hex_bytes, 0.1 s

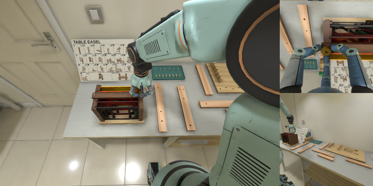R 7 510 336, 1 100 1, -88 0 48, 30, tips 0 -23 147, 20 12 146, -20 11 146. Base. Camera 742, 0 84 55, 100 0 0

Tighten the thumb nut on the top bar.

800800800800800800D8D8008208007E67F380081A7F3800800800800
